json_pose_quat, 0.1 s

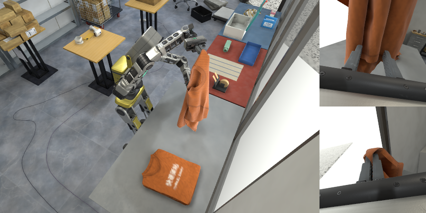R 505 -66 756, 70 -71 0, -71 -70 0, 3. L 500 -14 184, 29 -96 1, -96 -29 0, 46. Base. Camera 653 -903 1391, -25 55 -80, 90 43 1
{"right": {"position": [0.505, -0.066, 0.756], "rotation": [0.271, 0.653, -0.273, 0.652], "gripper": 0.003}, "left": {"position": [0.500, -0.014, 0.184], "rotation": [0.420, 0.566, -0.420, 0.572], "gripper": 0.046}, "base": [0.000, 0.000, 0.000]}

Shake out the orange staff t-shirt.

{"right": {"rotation": [0.272, 0.653, -0.273, 0.652], "gripper": 0.005}, "left": {"gripper": 0.030}}
